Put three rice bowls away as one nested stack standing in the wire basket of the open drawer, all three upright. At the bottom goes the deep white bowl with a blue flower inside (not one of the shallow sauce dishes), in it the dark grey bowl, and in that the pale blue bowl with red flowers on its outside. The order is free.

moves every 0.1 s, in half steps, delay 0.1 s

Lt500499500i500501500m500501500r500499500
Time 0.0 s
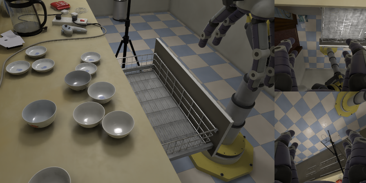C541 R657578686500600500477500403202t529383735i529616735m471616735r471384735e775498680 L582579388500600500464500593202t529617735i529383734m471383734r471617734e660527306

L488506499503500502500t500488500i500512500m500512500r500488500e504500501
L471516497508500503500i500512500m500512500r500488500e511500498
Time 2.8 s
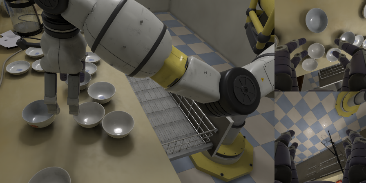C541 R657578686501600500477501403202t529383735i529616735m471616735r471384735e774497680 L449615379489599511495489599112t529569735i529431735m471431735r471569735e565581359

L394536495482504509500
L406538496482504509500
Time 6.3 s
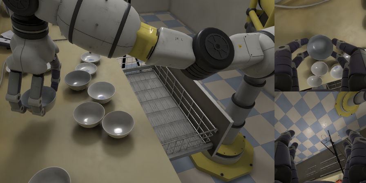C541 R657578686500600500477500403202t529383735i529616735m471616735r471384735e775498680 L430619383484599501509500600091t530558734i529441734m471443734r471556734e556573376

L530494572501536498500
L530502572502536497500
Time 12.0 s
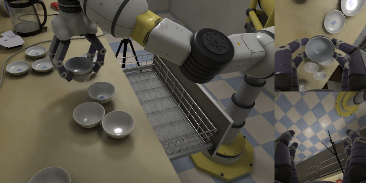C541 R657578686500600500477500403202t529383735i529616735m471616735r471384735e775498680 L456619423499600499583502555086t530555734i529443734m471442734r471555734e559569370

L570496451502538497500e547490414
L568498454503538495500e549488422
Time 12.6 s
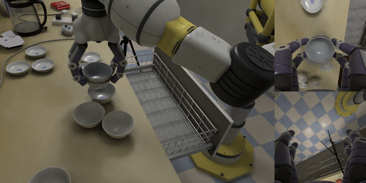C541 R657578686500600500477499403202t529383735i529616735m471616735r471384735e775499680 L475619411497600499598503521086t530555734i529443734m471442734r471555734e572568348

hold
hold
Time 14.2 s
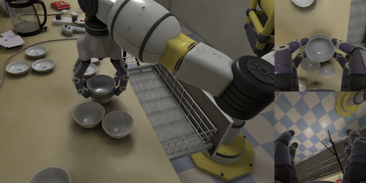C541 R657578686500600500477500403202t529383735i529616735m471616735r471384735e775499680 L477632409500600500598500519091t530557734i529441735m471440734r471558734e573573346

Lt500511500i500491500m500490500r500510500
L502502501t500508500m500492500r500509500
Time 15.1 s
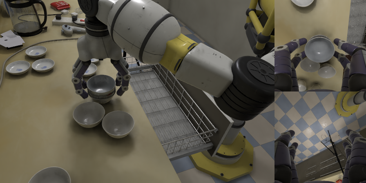C541 R657578686500600500477500403202t529383735i529616735m471616735r471384735e775499680 L477633410500600500598500519107t530566734i529434735m471433735r471567734e573574346

Lt500495500i500505500m500505500r500495500
L500506500t500495500i500505500m500505500r500495500
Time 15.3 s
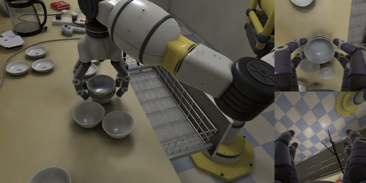C541 R657578686500600500477500403202t529383735i529616735m471616735r471384735e775499680 L477636410500600500598500519099t530562735i529437735m471437735r471563735e573575346

Lt500495500i500505500m500505500r500495500
Lt500495500i500505500m500505500r500495500
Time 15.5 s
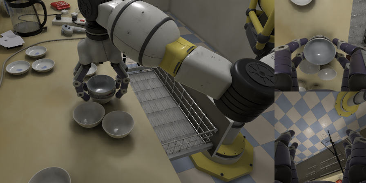C541 R657578686500600500477500403202t529383735i529616735m471616735r471384735e774499680 L477636410500600500598500519094t530559735i529440735m471439735r471560735e574575345

Lt500495500i500500499m500499500r500495500
Lt499500500i500499500m500499500r500499500
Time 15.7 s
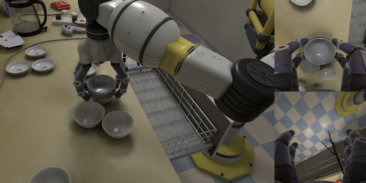C541 R657578686500600500477500403202t529383735i529616735m471616735r471384735e775499680 L477636410500600500598500519090t530557735i529441735m471440735r471558735e574575345

Lt500495499i500509499m500509499r500492499
Lt500490498i500519497m500520497r500485497
Lt500485497i500525496m500526496r500478496
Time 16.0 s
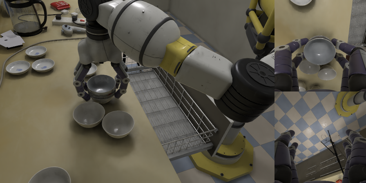C541 R657578686500600500477500403202t529383735i529616735m471616735r471384735e775499680 L477636410500600500598500519086t530555734i529443734m471442734r471556734e574575345

Lt500485497m500523496r500478496
hold
Li500521496
L500496500
L500494500
hold
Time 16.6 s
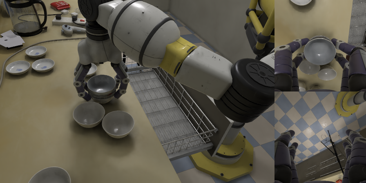C541 R657578686500600500477500403202t529383735i529616735m471616735r471384735e775499680 L477636410500600500598500519085t530555734i529444734m471443734r471555734e574575345

hold
hold
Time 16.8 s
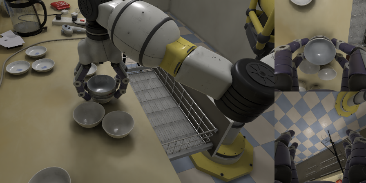C541 R657578686500600500477500403202t529383735i529616735m471616735r471384735e775499680 L477636410500600500598500519085t530555734i529444734m471443734r471555734e574575345

L502478504
L509460511
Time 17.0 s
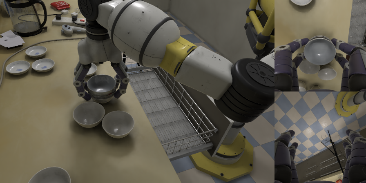C541 R657578686500600500477500403202t529383735i529616735m471616735r471384735e775499680 L477636410500600500598500519085t530555734i529444734m471443734r471555734e573574345

L528452537
L548460560
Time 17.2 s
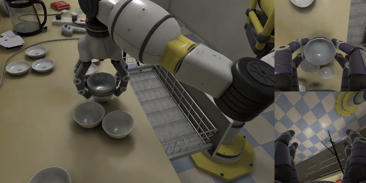C541 R657578686500600500477500403202t529383735i529616735m471616735r471384735e774498680 L478631411500600500598500519085t530555734i529444734m471443734r471555734e573573346

L563474578
L569486584e497490505
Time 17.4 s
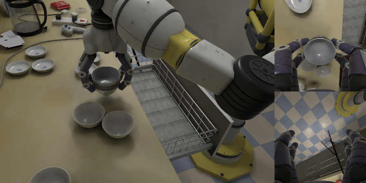C541 R657578686500600500477500403202t529383735i529616735m471616735r471384735e775499680 L484627418499600500598501519085t530555734i529444734m471443734r471555734e573572346

L570496585
L572498589
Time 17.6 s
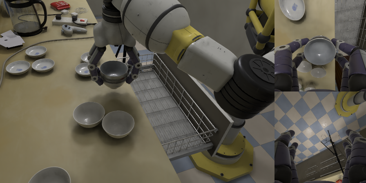C541 R657578686500600500477500403202t529383735i529616735m471616735r471384735e775499680 L490627425498600499598502519085t530555734i529444734m471443734r471555734e573572346

L574500590
L569498587
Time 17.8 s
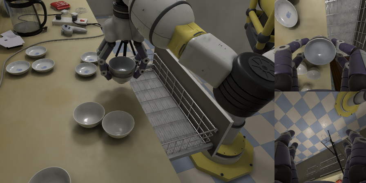C541 R657578686500600500477500403202t529383735i529616735m471616735r471384735e774498680 L499627436498600499598502520085t530555734i529444734m471443734r471555734e572572348

L572498589
L571498588
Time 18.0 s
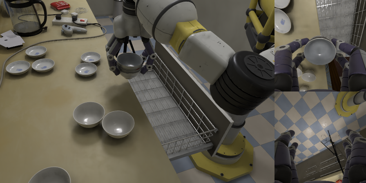C541 R657578686500600500477500403202t529383735i529616735m471616735r471384735e774498680 L505627443498600499598502520085t530555734i529444734m471443734r471555734e571572349

L571506588e476498535
L569516587
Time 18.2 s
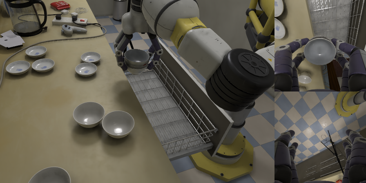C541 R657578686500600500477500403202t529383735i529616735m471616735r471384735e774498680 L514627454498600499598502520085t530555734i529444734m471443734r471555734e567572354

L566534580
L563550578
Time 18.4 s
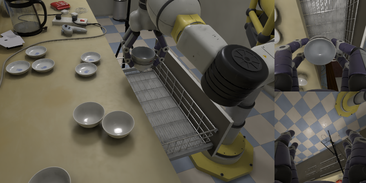C541 R657578686500600500477500403202t529383735i529616735m471616735r471384735e774498680 L522629463498600499598502520085t530555734i529444734m471443734r471555734e565573358

L550570561
L540588547
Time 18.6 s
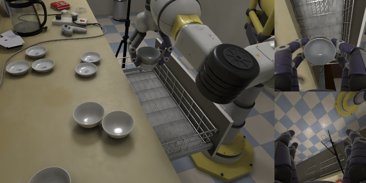C541 R657578686500600500477500403202t529383735i529616735m471616735r471384735e774498680 L528635471499600499598502519085t530555734i529444734m471443734r471555734e563576362

L527600531e497546508
L518608520e502546501
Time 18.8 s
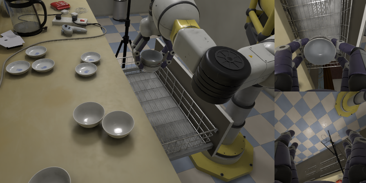C541 R657578686500600500477500403202t529383735i529616735m471616735r471384735e775498680 L532645475499600499598501519085t530555734i529444734m471443734r471555734e562581363

L509608508e507550493
L503610502e509552494
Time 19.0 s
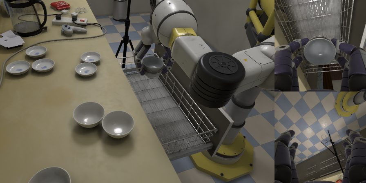C541 R657578686500600500477500403202t529383735i529616735m471616735r471384735e775498680 L533657477500600499598501519085t530555734i529444734m471443734r471555734e562586364

L498608499e510548492
L498612499e511546491
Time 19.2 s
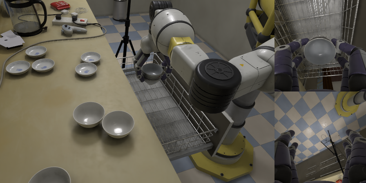C541 R657578686500600500477500403202t529383735i529616735m471616735r471384735e775498680 L533668477500600499598500519085t530555734i529444734m471443734r471555734e563591364

L499610497
L501604498
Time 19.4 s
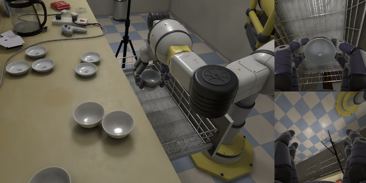C541 R657578686500600500477500403202t529383735i529616735m471616735r471384735e775498680 L533680477501600499598499519085t530555734i529444734m471443734r471555734e563596364

L501592498
L500576500
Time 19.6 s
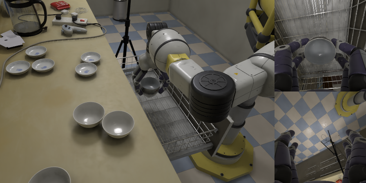C541 R657578686500600500477500403202t529383735i529616735m471616735r471384735e775498680 L533691477501600499598499519085t530555734i529444734m471443734r471555734e564601364

L501560498
L501550498
